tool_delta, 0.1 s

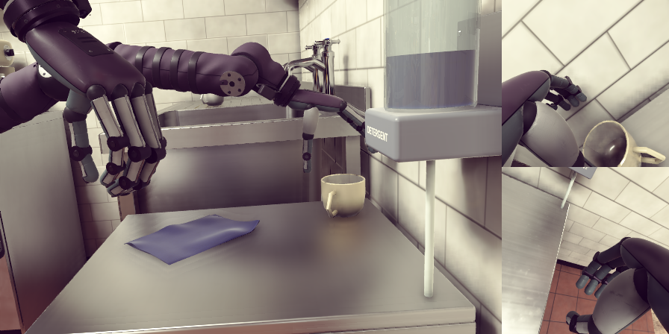R -153 89 430, -15 98 13, 94 18 -30, 32, tips 15 18 140, 21 66 141, 4 65 141, -13 66 136, -27 69 121. L 160 164 805, 26 96 -2, -96 27 7, 114, tips 16 22 138, 21 -108 141, 4 -107 140, -13 -108 136, -28 -110 119. Camera 281, -2 21 98, 100 7 0

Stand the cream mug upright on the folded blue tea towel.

R500500500500500500501t500500500m500501500 L498497502501499499500t500500500i500500500m500500500r500500500l500500500
